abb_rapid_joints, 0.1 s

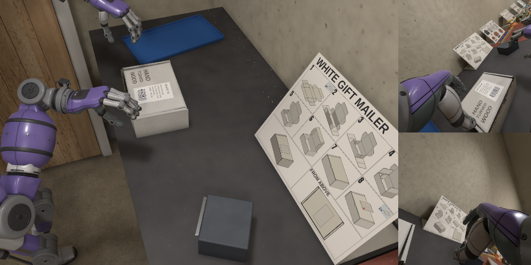R joints 33 17 -56 129 -68 -97 62, 438 -113 989, 65 -36 -67, 58 -33 74, 62, tips 15 8 124, 21 85 125, 4 85 125, -12 86 121. L joints 93 70 -72 119 74 -47 19, 495 178 1026, 10 -15 -98, -81 56 -17, 63, tips 15 -8 125, 21 -86 126, 4 -86 126, -13 -86 121. Torso joints 459. Base. Camera 391 -768 1615, 23 64 -74, 94 -35 0
T_ROB_R: MoveAbsJ [33.1,16.8,-56.2,128.5,-67.7,-97.2,61.7], vmax, fine, tool0;
T_ROB_R: g_MoveTo 62.0;
T_ROB_R: Set_thumb [15.0,8.3,124.4];
T_ROB_R: Set_index [21.3,85.4,125.4];
T_ROB_R: Set_middle [4.1,85.2,125.1];
T_ROB_R: Set_ring [-12.3,86.2,121.5];
T_ROB_L: MoveAbsJ [92.7,69.5,-71.9,119.3,73.9,-46.5,18.7], vmax, fine, tool0;
T_ROB_L: g_MoveTo 62.6;
T_ROB_L: Set_thumb [14.8,-8.0,124.5];
T_ROB_L: Set_index [21.3,-85.6,125.6];
T_ROB_L: Set_middle [4.1,-85.7,125.6];
T_ROB_L: Set_ring [-12.5,-86.1,121.4];
Set_torso [458.9];
Set_base [0.0,0.0,0.0];

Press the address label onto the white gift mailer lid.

Stop;
